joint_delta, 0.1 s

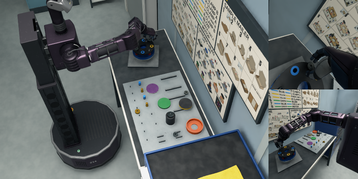R joints 96 2 -114 79 -120 61 -93, 568 104 122, 0 0 -100, 100 9 0, 34, tips 12 16 104, 20 63 105, 5 62 105, -8 33 56, -18 33 50. Torso joints 596. Base. Camera 129 -1400 1577, 12 61 -78, 96 -28 -7

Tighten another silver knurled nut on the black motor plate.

R497553499515538352266501t500500500i500500500m500500500r500500500l500500500
